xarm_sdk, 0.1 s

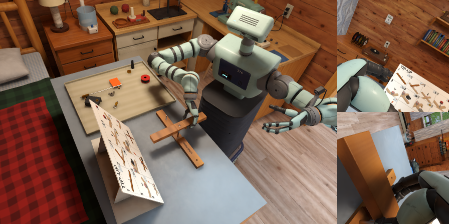R 509 13 92, 42 -9 -90, 25 97 2, 34, tips 14 16 104, 20 62 105, 6 62 105. L 492 312 381, 27 -93 -24, -96 -28 2, 81, tips 13 10 103, 18 -89 104, 3 -89 105. Base. Camera 1104 385 913, -52 -43 -74, -69 72 7
right.set_servo_cartesian([508.9, 12.6, 92.4, 178.7, 25.6, 165.0])
right.set_gripper_position(354)
right.move_thumb(13.6, 15.8, 104.3)
right.move_index(20.4, 61.9, 105.3)
right.move_middle(5.7, 62.0, 104.6)
left.set_servo_cartesian([491.6, 312.2, 381.3, 176.4, -76.2, -70.1])
left.set_gripper_position(850)
left.move_thumb(12.7, 10.3, 103.3)
left.move_index(17.8, -89.0, 104.3)
left.move_middle(3.4, -89.5, 105.3)
base.move(0.0, 0.0, 0.0)

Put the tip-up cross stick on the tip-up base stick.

right.set_servo_cartesian([507.9, 12.8, 83.8, 178.7, 25.6, 165.0])
right.set_gripper_position(199)
right.move_thumb(17.5, 52.9, 89.2)
right.move_index(17.9, 42.6, 99.4)
right.move_middle(4.5, 44.3, 97.3)
left.set_servo_cartesian([491.6, 312.3, 381.3, 176.6, -76.1, -70.3])
